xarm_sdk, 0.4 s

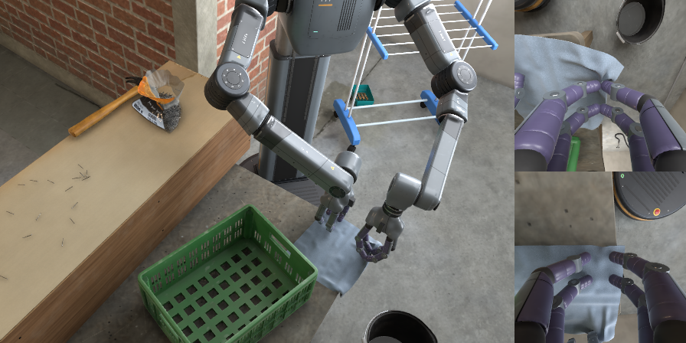R 554 -59 18, 0 0 -100, -63 78 0, 28, tips 22 -24 176, 22 24 176, -22 24 176, -22 -23 176. L 712 15 39, 18 -21 -96, 77 64 0, 0, tips 22 10 175, 22 -9 175, -22 -7 174, -22 7 174. Camera 1405 -593 1354, -62 19 -76, 22 97 7
right.set_servo_cartesian([554.2, -58.7, 18.2, 179.9, 0.2, -141.1])
right.set_gripper_position(159)
right.move_thumb(22.3, -23.6, 175.9)
right.move_index(22.1, 24.0, 175.7)
right.move_middle(-22.1, 24.0, 175.7)
right.move_ring(-22.1, -23.3, 175.9)
left.set_servo_cartesian([712.4, 14.8, 39.2, 179.8, 16.2, 129.8])
left.set_gripper_position(0)
left.move_thumb(21.9, 9.5, 175.0)
left.move_index(22.1, -8.7, 174.8)
left.move_middle(-22.1, -7.1, 173.9)
left.move_ring(-22.1, 6.9, 173.7)

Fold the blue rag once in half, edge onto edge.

right.set_servo_cartesian([553.3, -59.4, 14.7, 179.6, 0.3, -141.2])
right.set_gripper_position(0)
right.move_thumb(22.3, -9.4, 171.4)
right.move_index(22.1, 3.5, 169.3)
right.move_middle(-22.1, 4.2, 169.4)
right.move_ring(-22.1, -3.0, 169.5)
left.set_servo_cartesian([712.8, 14.7, 39.0, 179.9, 16.2, 129.8])
left.move_thumb(21.9, -1.2, 170.1)
left.move_index(22.1, 6.4, 167.3)
left.move_middle(-22.1, 6.6, 167.7)
left.move_ring(-22.1, -6.2, 167.6)
